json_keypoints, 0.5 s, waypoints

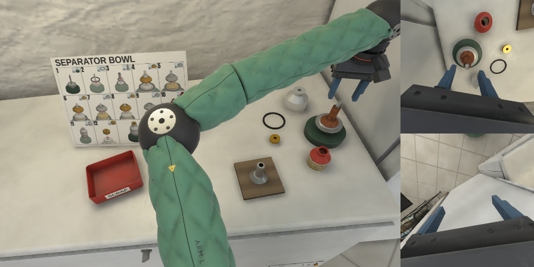R 692 -263 238, 0 0 -100, 0 100 0, 110. L 853 115 175, 0 0 -100, 0 100 0, 51. Camera 285 348 662, 59 21 -78, 24 -97 -8
{"right": {"points": [692.4, -262.6, 358.3, 692.2, -327.6, 238.3, 692.2, -197.6, 238.3]}, "left": {"points": [852.3, 115.8, 294.7, 852.5, 150.8, 174.6, 852.5, 80.1, 174.8]}}

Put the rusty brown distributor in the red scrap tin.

{"right": {"points": [692.3, -262.7, 358.3, 692.1, -327.7, 238.3, 692.0, -197.7, 238.4]}, "left": {"points": [852.4, 115.9, 235.0, 852.5, 151.2, 115.0, 852.4, 80.5, 115.0]}}
